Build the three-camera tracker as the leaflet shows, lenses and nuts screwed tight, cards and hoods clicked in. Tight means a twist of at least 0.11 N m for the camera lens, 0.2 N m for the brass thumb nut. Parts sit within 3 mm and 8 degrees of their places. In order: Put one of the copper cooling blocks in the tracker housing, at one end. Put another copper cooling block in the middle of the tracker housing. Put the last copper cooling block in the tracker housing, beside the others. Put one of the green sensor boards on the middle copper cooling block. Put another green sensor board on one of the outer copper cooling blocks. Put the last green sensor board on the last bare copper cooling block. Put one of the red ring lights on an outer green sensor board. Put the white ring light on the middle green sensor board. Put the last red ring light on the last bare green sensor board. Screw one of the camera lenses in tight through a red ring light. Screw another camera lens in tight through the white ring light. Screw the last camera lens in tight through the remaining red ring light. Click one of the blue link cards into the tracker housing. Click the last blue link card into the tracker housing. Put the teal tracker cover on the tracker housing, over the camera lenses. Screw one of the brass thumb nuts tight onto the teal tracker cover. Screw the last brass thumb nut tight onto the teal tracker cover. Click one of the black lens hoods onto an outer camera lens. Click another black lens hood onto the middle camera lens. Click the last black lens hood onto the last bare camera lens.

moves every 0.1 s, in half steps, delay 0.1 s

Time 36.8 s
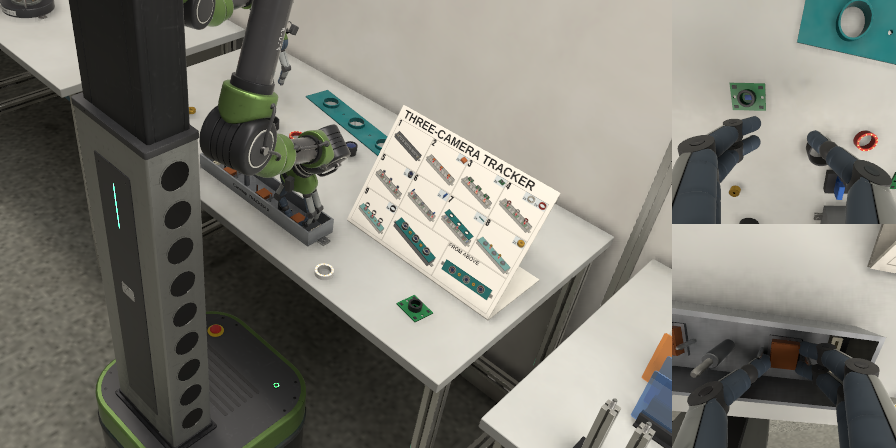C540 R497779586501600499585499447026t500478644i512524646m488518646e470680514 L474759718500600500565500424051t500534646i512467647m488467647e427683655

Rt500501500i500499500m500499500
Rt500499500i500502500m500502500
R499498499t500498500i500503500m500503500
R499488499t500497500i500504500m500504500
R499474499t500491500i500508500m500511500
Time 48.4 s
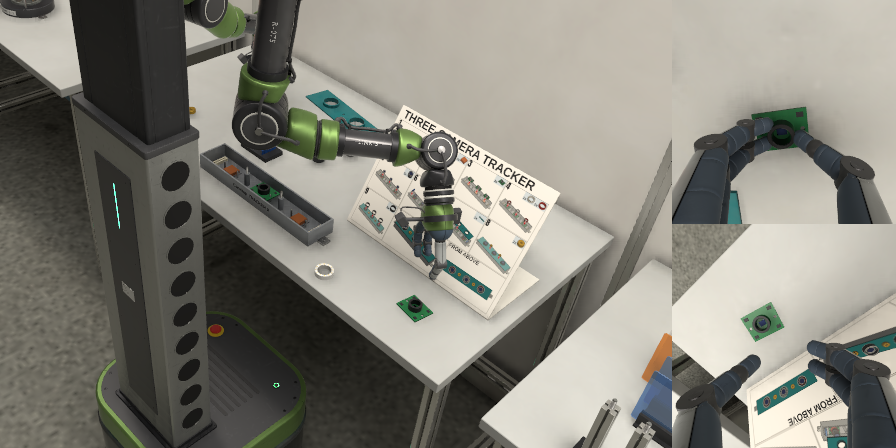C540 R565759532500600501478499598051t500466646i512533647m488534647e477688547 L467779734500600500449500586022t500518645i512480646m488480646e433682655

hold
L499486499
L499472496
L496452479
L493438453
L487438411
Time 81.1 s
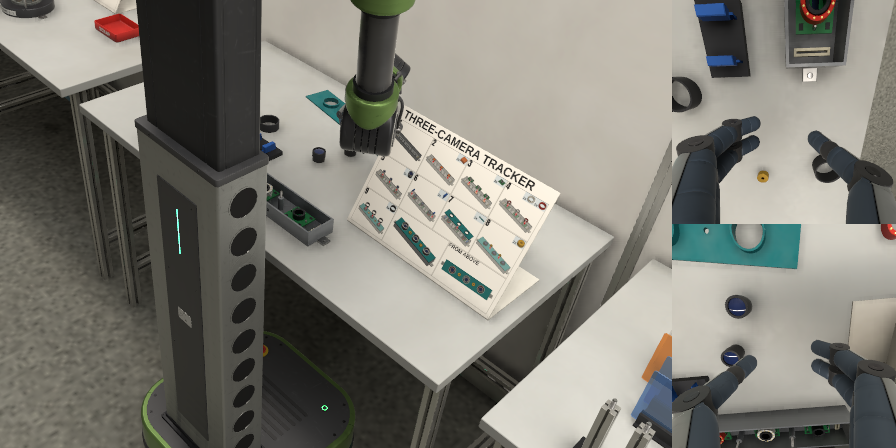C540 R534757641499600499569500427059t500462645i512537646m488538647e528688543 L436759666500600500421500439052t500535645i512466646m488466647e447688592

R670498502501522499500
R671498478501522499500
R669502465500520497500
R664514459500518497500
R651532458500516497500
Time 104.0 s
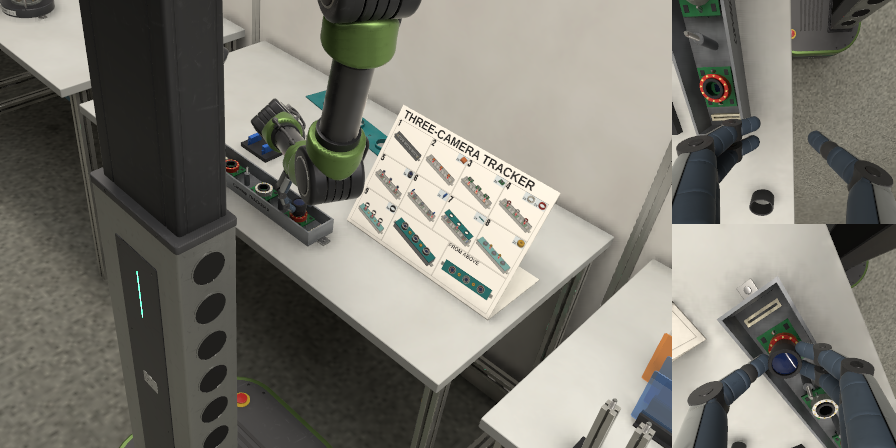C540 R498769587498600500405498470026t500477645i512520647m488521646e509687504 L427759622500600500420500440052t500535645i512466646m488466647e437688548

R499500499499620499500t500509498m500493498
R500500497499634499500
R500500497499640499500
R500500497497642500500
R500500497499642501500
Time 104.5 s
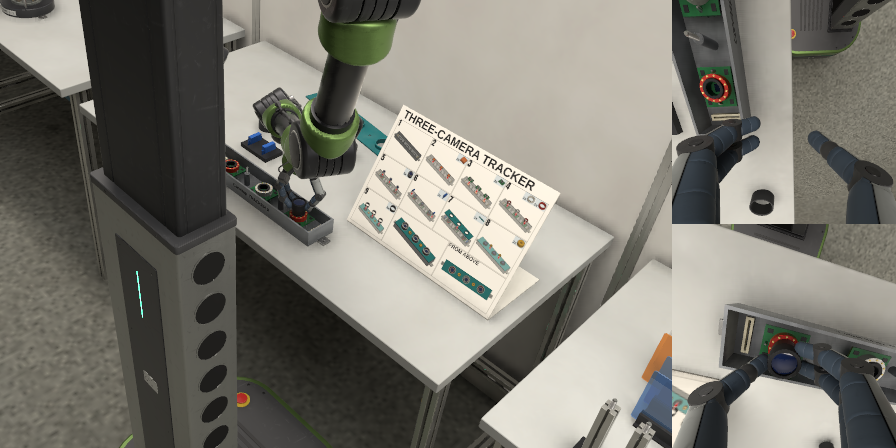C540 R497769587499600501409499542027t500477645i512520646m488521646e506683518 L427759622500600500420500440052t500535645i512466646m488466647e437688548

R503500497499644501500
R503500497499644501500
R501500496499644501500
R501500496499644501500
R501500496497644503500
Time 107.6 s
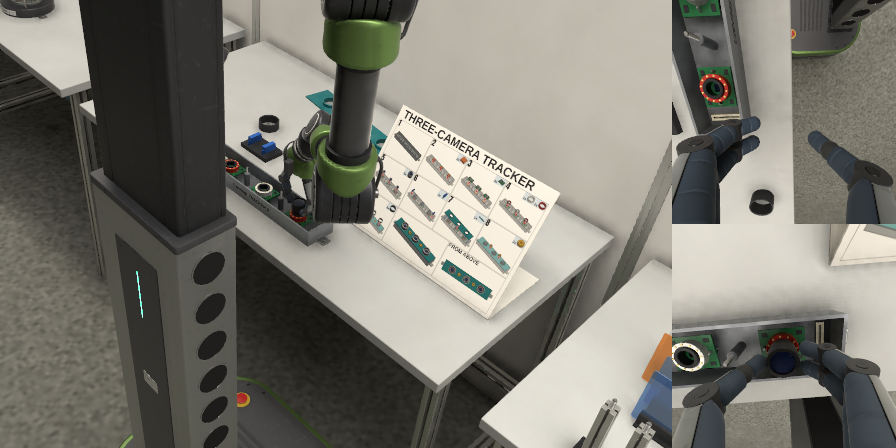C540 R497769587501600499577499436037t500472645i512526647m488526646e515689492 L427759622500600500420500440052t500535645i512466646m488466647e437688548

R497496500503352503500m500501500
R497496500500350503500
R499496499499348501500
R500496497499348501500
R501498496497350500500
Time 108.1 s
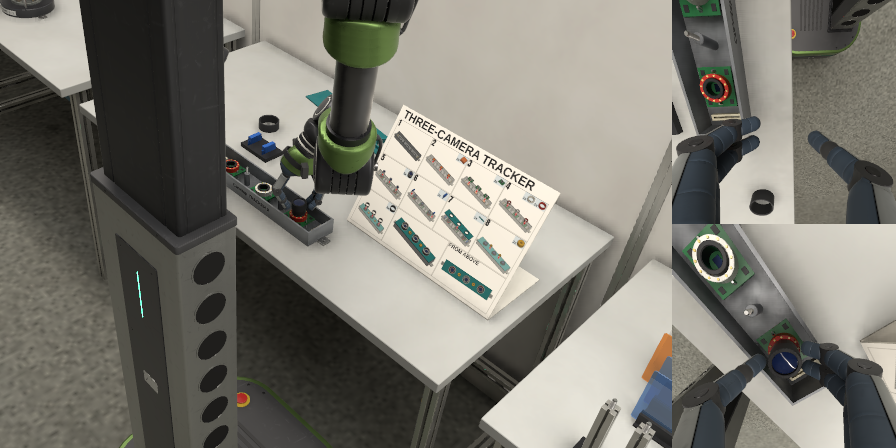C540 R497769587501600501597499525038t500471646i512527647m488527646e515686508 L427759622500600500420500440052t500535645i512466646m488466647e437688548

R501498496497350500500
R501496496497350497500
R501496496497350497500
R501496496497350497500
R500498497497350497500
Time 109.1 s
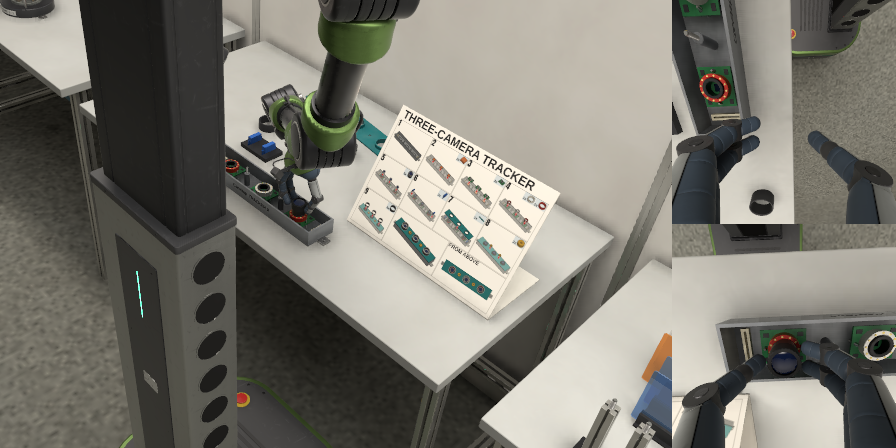C540 R497769587498600500420499559038t500471646i512527647m488527646e506682521 L427759622500600500420500440052t500535645i512466646m488466647e437688548

R500498497503350497500
R500498497503348497500
R500498497503348497500
R501498499504348499500
R501498499503352500500
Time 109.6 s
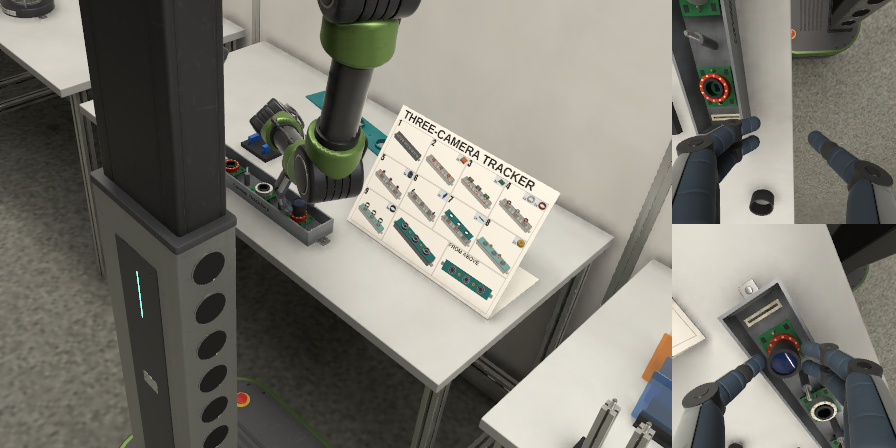C540 R497769587499600499409499458038t500471646i512527647m488527646e509687504 L427759622500600500420500440052t500535645i512466646m488466647e437688548

R500498500503356500500
R499496501506372500500
R499496501507392501500
R500496503506428503500
R500498500504460501500
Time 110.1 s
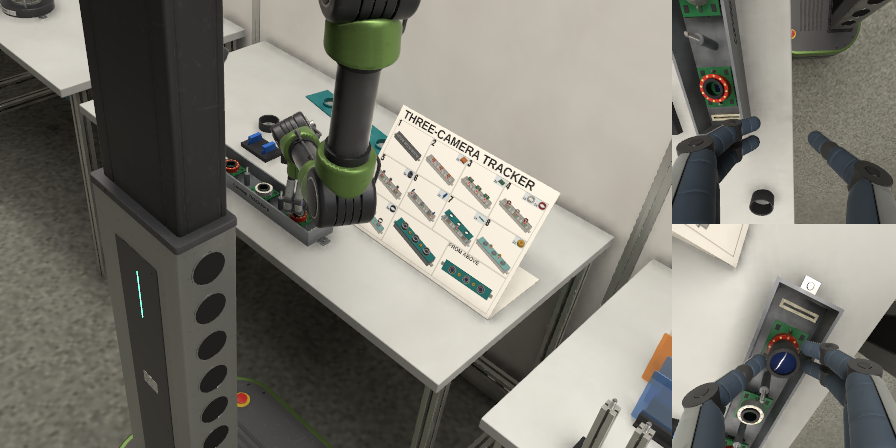C540 R497769587500600498473499404038t500471646i512527647m488527646e514689491 L427759622500600500420500440052t500535645i512466646m488466647e437688548

hold
R500500497
hold
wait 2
R501498499500502500500t500505500i500495500m500495500
hold
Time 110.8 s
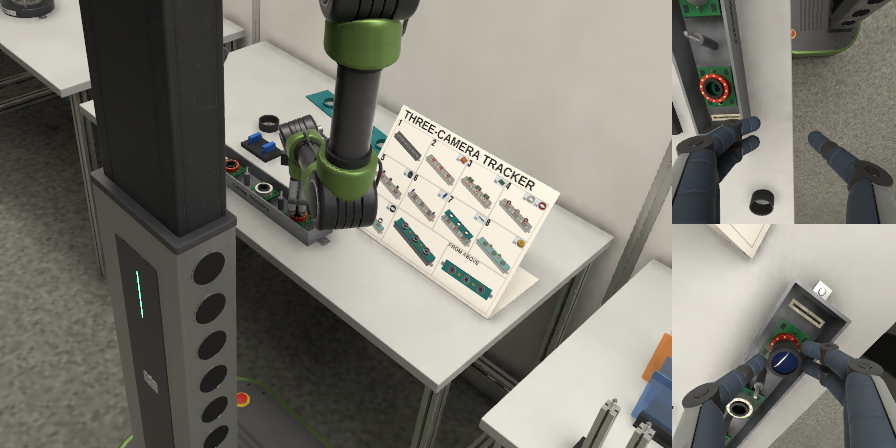C540 R497769587500600500491500400038t500471646i512527647m488527646e515689489 L427759622500600500420500440052t500535645i512466646m488466647e437688548

R500498500500504500500t500505500i500495500
R499500499500506500500t500505500i500495500m500495500
R499500499500510500500t500501500i500495500m500500501
R499500499500520500500t500502499i500498499m500499499
R500500497500542500500t500506498i500496499m500496499
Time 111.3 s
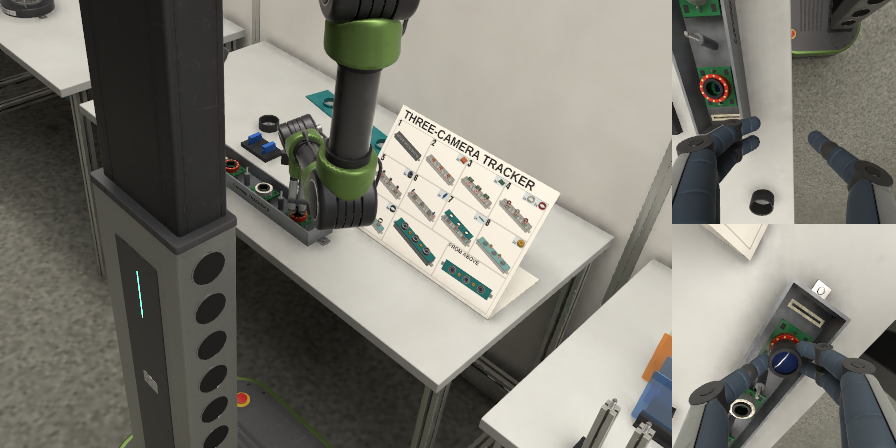C540 R498768587500600500488500401029t500476646i512522647m488523647e515689489 L427759622500600500420500440052t500535645i512466646m488466647e437688548

R500500497500570500500t500508497i500496498m500494498
R500500497500602500500t500507498
R501500499500626500500t500508498i500495498
R501500499501642499500t500508498i500494498m500494498
R501500499501648499500t500509497i500493498m500493498
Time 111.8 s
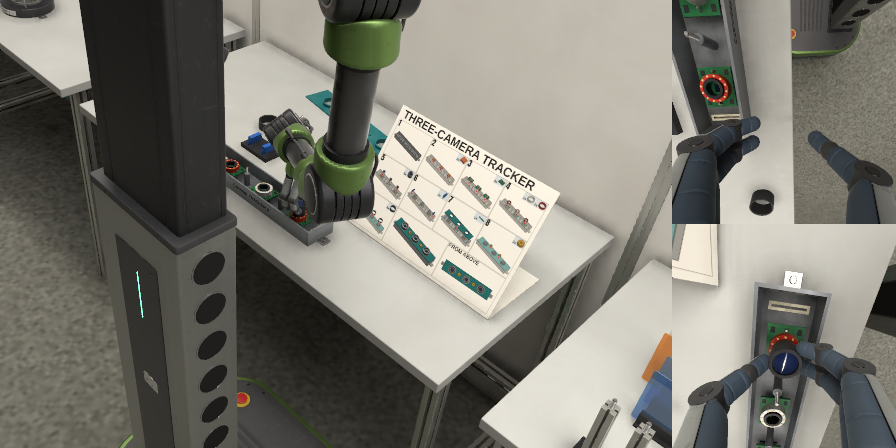C540 R498769587499600499439499421027t500477645i512521646m488522646e513689494 L427759622500600500420500440052t500535645i512466646m488466647e437688548

R500500497500650497500
R500500497499650499500
R500500497499650499500
R500498497497650500500
R500498497497650500500
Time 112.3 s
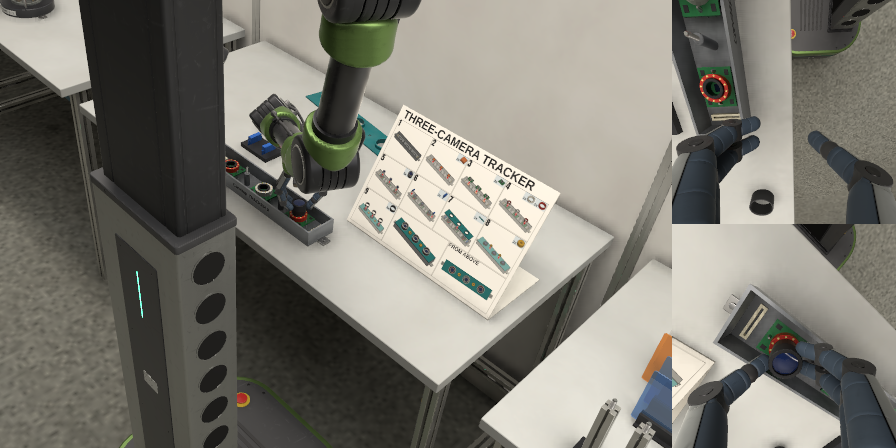C540 R498769587499600502401499514027t500478645i512521646m488522646e507685511 L427759622500600500420500440052t500535645i512466646m488466647e437688548

R500498497496650501500
R500500497496650501500
R500500497496650501500
R499498496497650503500
R499498496497650503500
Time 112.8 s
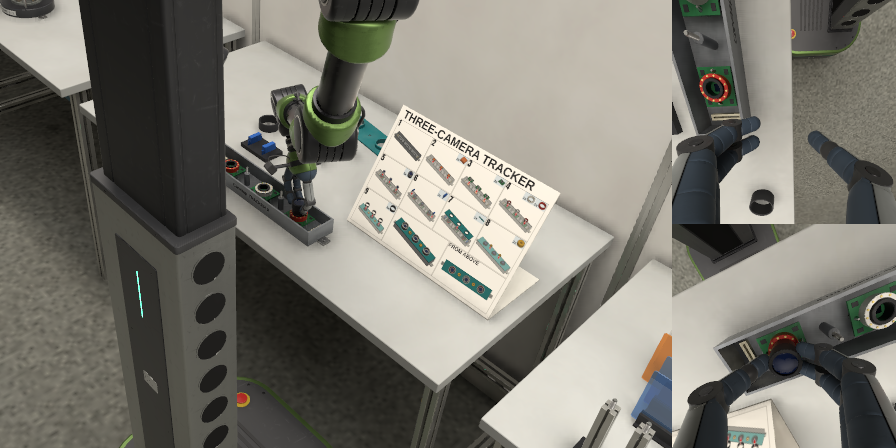C540 R498769587500600502455499589027t500478645i512521646m488522646e507681524 L427759622500600500420500440052t500535645i512466646m488466647e437688548

R497500497499650504500
R499500499499650504500
R499500499500652503500
R499498499500652503500
R499500499500652503500
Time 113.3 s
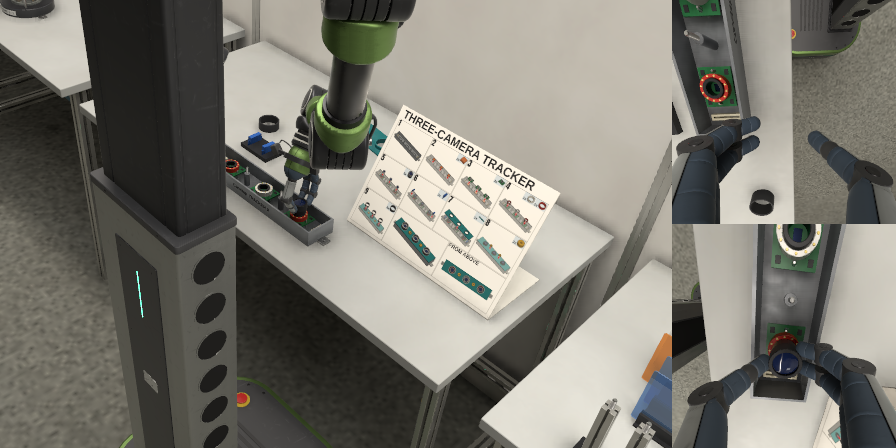C540 R497769587501600500564499577027t500478645i512521646m488522646e513683519 L427759622500600500420500440052t500535645i512466646m488466647e437688548

R499500499501652504500
R499500499503652503500
R499498499503650503500
R500498497503648503500
R500500497506644503500
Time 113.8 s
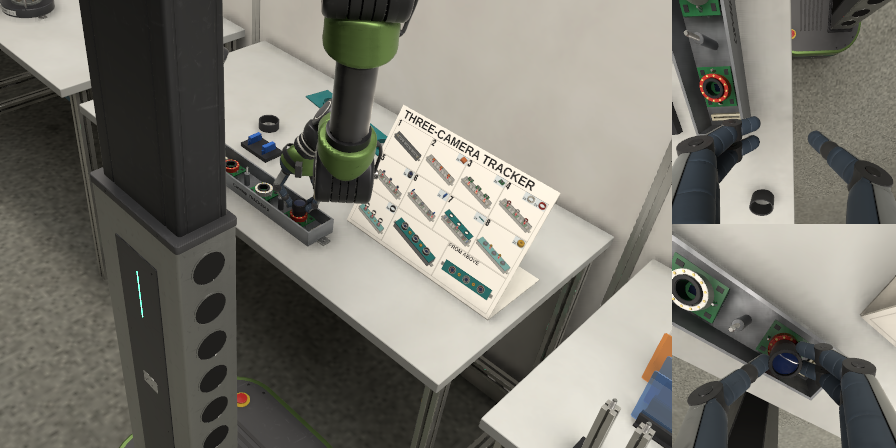C540 R497769587502600499600498491027t500478645i512521646m488522646e515688502 L427759622500600500420500440052t500535645i512466646m488466647e437688548

R499500499506630503500
R499498499506610503500
R499498499504574501500
hold
R500500500503516500500
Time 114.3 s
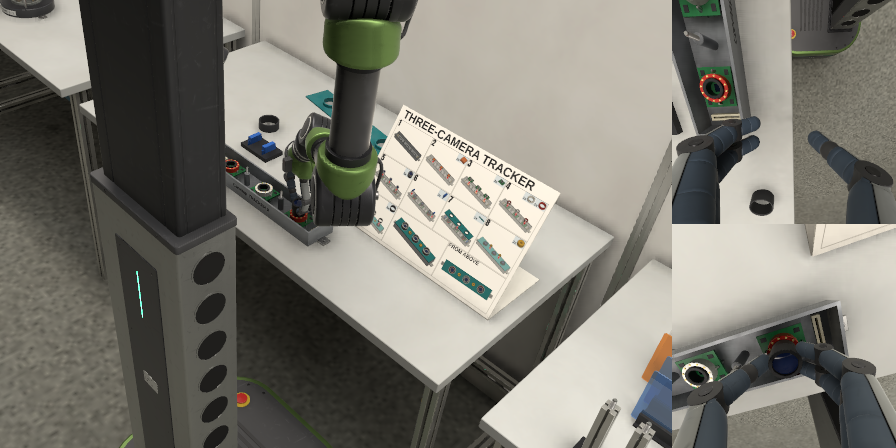C540 R497769587500600499549499413027t500477645i512521646m488522646e515689490 L427759622500600500420500440052t500535645i512466646m488466647e437688548

hold
hold
hold
R499498499t500505499i500496499m500496499
R499498499500498500500t500501500i500499500m500499500
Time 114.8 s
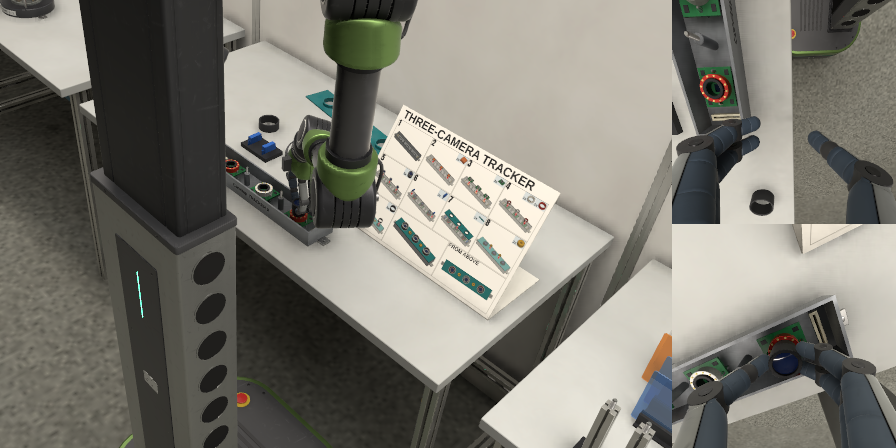C540 R497769587500600500543500410027t500477645i512521646m488522646e515689489 L427759622500600500420500440052t500535645i512466646m488466647e437688548

R499498499500494500500t500499500i500501500m500501500
R499498499500486500500t500497500i500503500m500503500
R500500497501460499500t500497500i500504500m500504500
R500498497501432499500i500503500m500503500
R500498497501398501500i500503500
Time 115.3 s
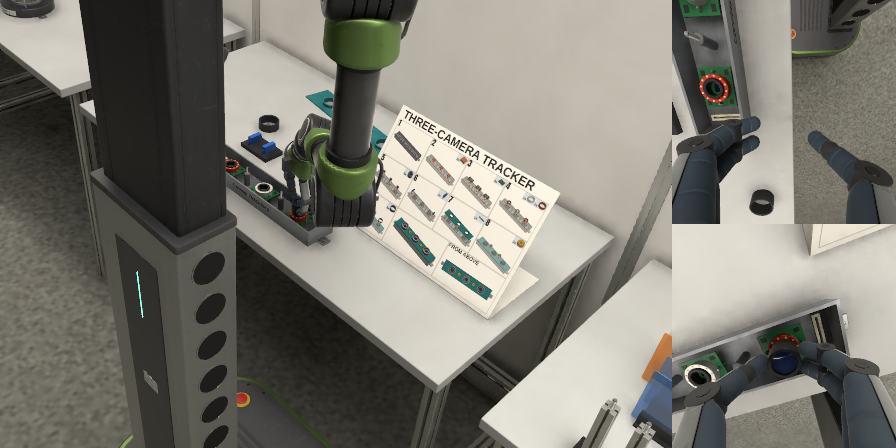C540 R497769587500600499555499416034t500474645i512524646m488525646e515689490 L427759622500600500420500440052t500535645i512466646m488466647e437688548

R499496499501374501500m500501500
R497498500500358503500i500501500
R497496500500352503500
R497496500500350503500
R499496499500348503500
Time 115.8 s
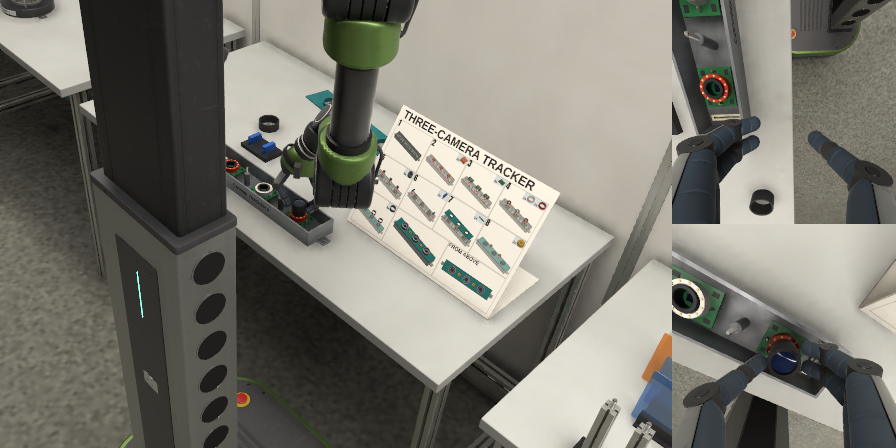C540 R497769587501600500600499492036t500473645i512526646m488526646e515688501 L427759622500600500420500440052t500535645i512466646m488466647e437688548

R500498497499348501500t500499500m500501500
R500498497497348500500i500501500
R499498496497350500500
R501496496499350499500t500499500
R501496496497350497500
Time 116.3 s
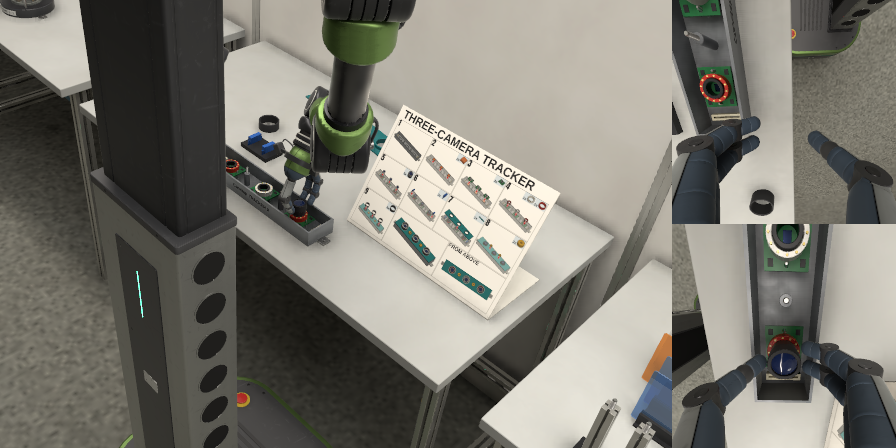C540 R497769587499600502554499584038t500472645i512527646m488527647e513683519 L427759622500600500420500440052t500535645i512466646m488466647e437688548

R501496496497350497500
R501496496499350496500
R501498496500350497500
R503498497500348497500
R501498499500348497500
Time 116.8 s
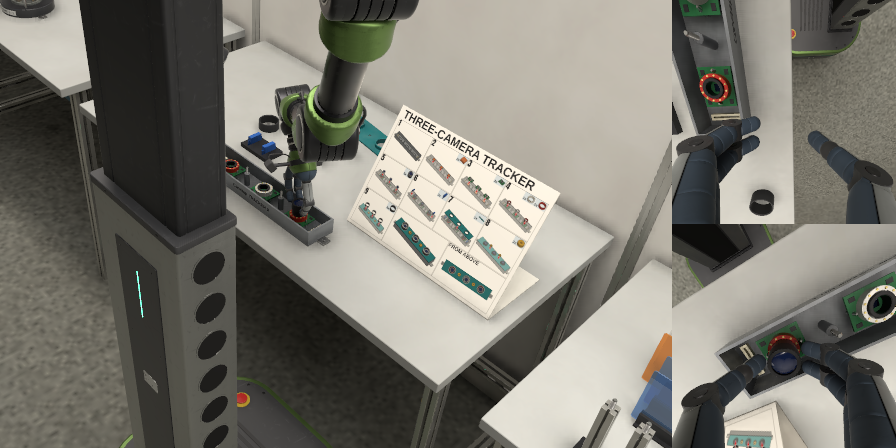C540 R497769587499600501452499588038t500472645i512527646m488527647e507681524 L427759622500600500420500440052t500535645i512466646m488466647e437688548

R501498499500348497500
R501498499501350496500
R503498497503350497500
R501498499503350497500
R501498499503348497500
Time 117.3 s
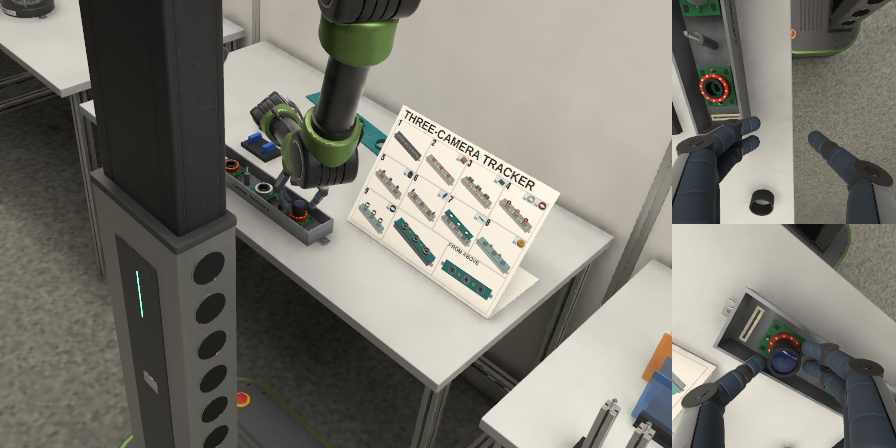C540 R497769587499600500401499510038t500472645i512527646m488527647e507685512 L427759622500600500420500440052t500535645i512466646m488466647e437688548

R499498499503348497500
R500498497503350500500
R499498499504356501500
R500498500504372501500
R500496503507392501500
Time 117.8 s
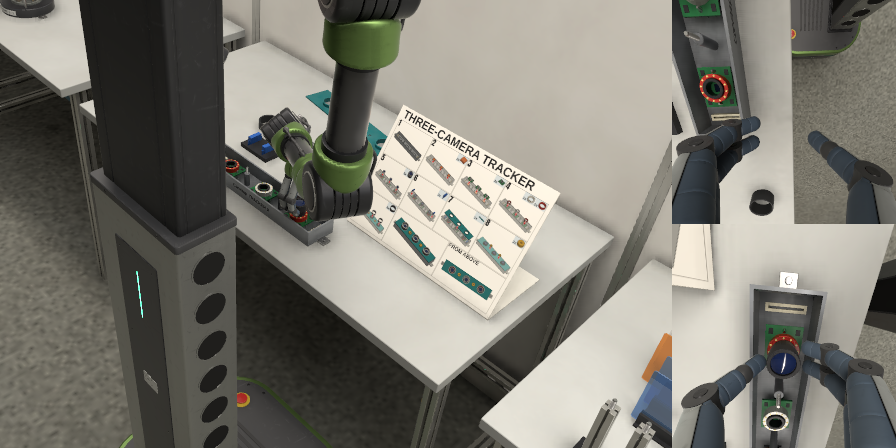C540 R497769587500600497451498413038t500472645i512527646m488527647e513689495 L427759622500600500420500440052t500535645i512466646m488466647e437688548

R500496503507428501500
R500498500504460501500
R500498500
hold
hold
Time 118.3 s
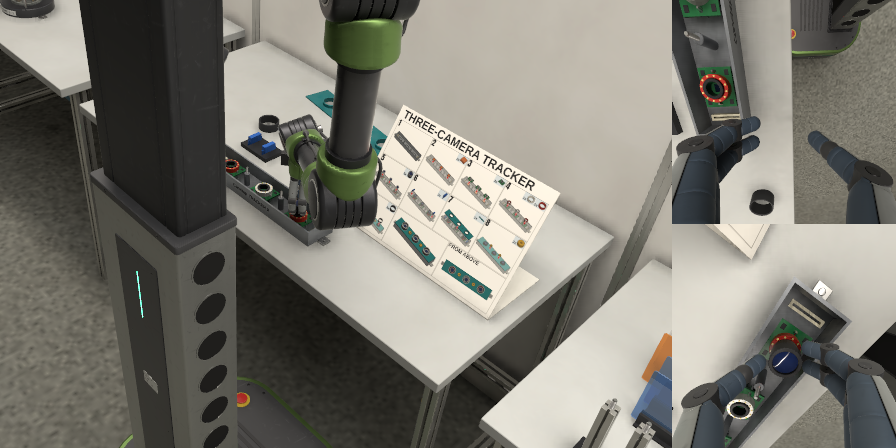C540 R497769587500600500490500400038t500472645i512527646m488527647e515689489 L427759622500600500420500440052t500535645i512466646m488466647e437688548

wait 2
Rt500504500i500496500m500495500
R500500497500502500500
R500500497500504500500t500504500i500496500m500495500
R500500497500506500500t500504500i500496500m500495500
R500498500501510499500t500504500i500496500m500495500
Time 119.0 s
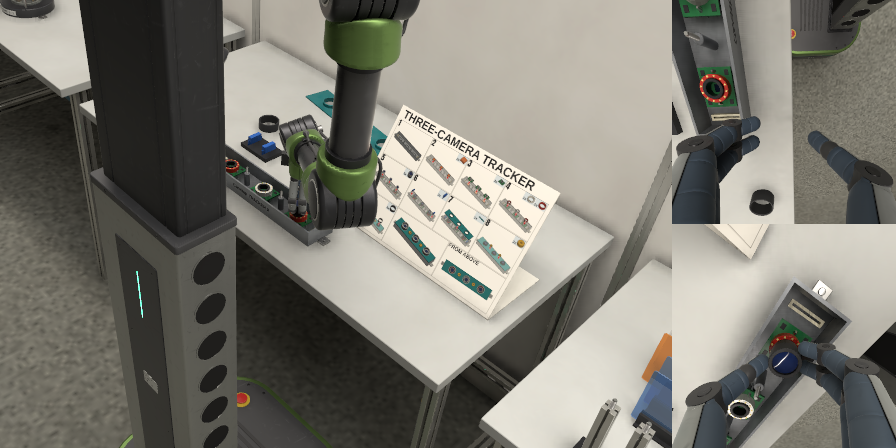C540 R498769587500600500489500401031t500475645i512523646m488523647e515689489 L427759622500600500420500440052t500535645i512466646m488466647e437688548

R500498500500520500500t500499500i500496500m500501500
R500500497500544500500t500502499i500499499m500498499
R500500497500570500500t500506498i500497499m500495498
R500500497500602500500t500508498i500497499m500494498
R500500500500626500500
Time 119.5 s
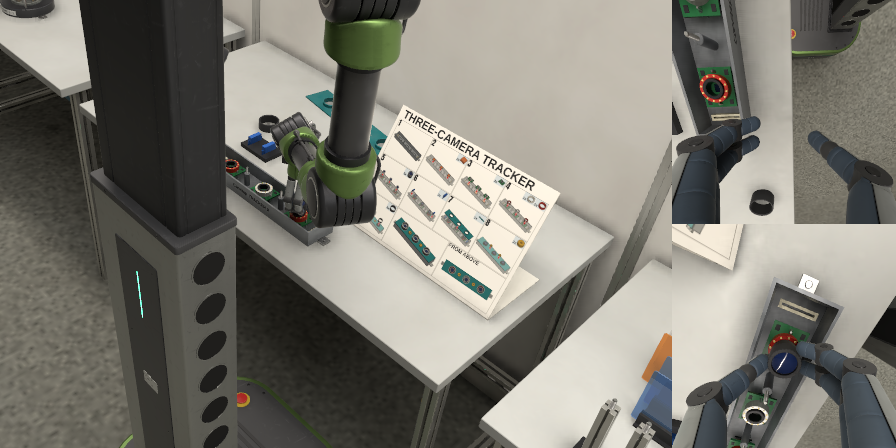C540 R498769587499600499462499407028t500476645i512522646m488522646e514689491 L427759622500600500420500440052t500535645i512466646m488466647e437688548

R501500499501642499500i500496499m500494499
R501500499500648497500t500508498i500495499m500493499
R501500499500650497500t500509497i500494498m500492498
R500500497499650499500
R500500497499650499500
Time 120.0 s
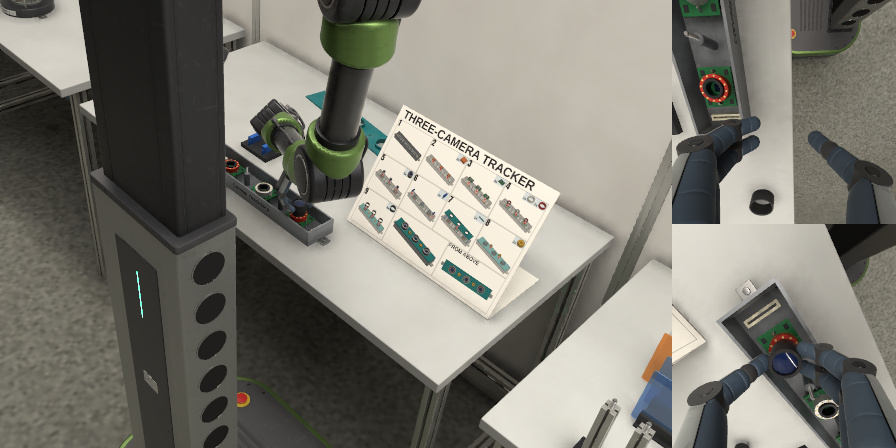C540 R498769587499600501402499482027t500477645i512521646m488521647e509687504 L427759622500600500420500440052t500535645i512466646m488466647e437688548

R500498497497650500500
R500498497497650500500
R500498497497650500500
R500498497496650501500
R499500496496650501500
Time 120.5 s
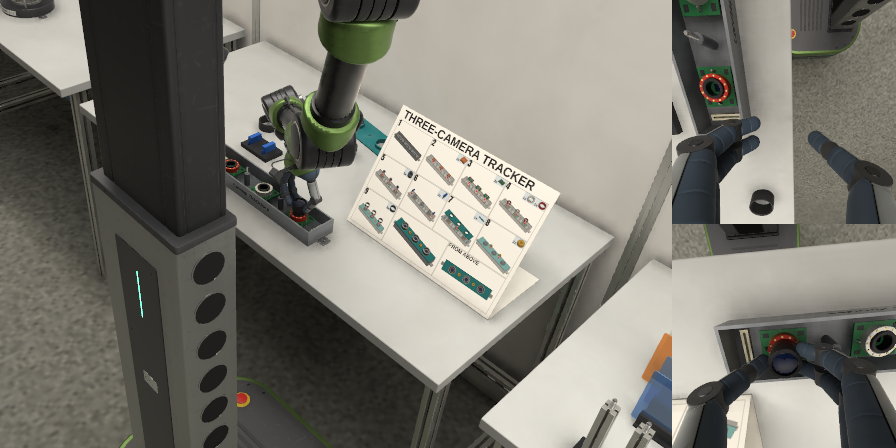C540 R498769587500600502437499578027t500477645i512521646m488521646e506682521 L427759622500600500420500440052t500535645i512466646m488466647e437688548

R499500496497650503500
R499498496497650503500
R500498497499650504500
R499500499499650504500
R499500499500650503500
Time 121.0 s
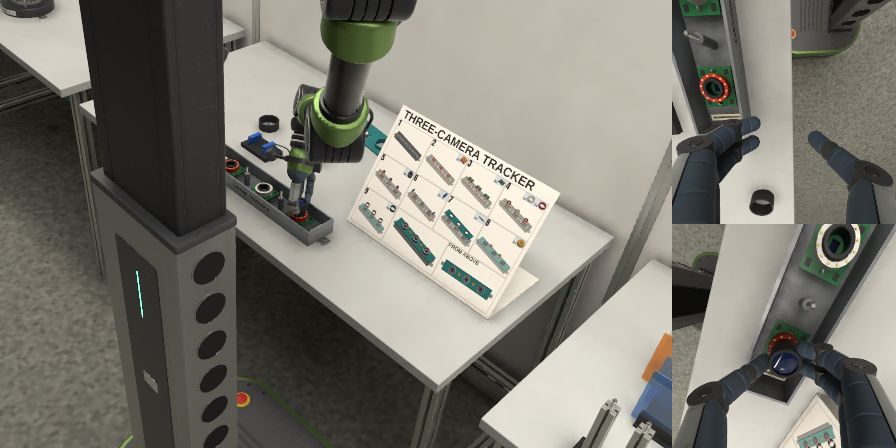C540 R498769587501600501537499593027t500477645i512521646m488521646e511681524 L427759622500600500420500440052t500535645i512466646m488466647e437688548

R497498497500652503500
R497500497501652504500
R499500499501652504500
R499500499503652503500
R499498499503652503500
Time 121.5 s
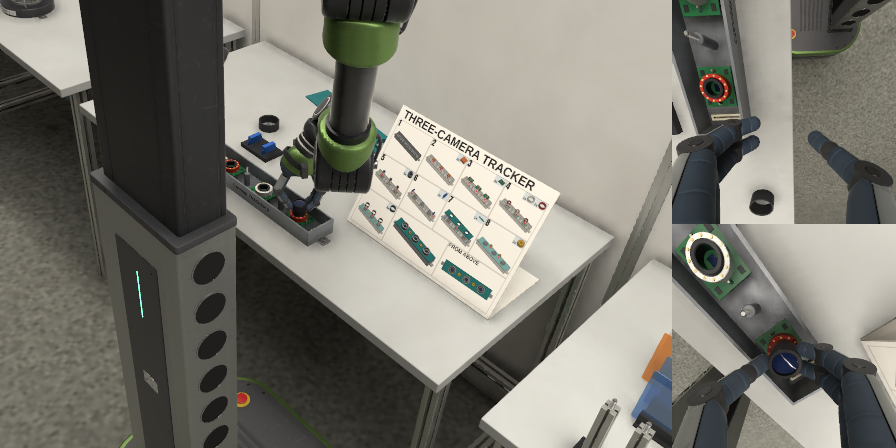C540 R497769587502600499599499513027t500477644i512521646m488521646e515686510 L427759622500600500420500440052t500535645i512466646m488466647e437688548

R499498499503650503500
R500498500504644501500
R500498500506630503500
R500498500507610501500
R497498500507574501500
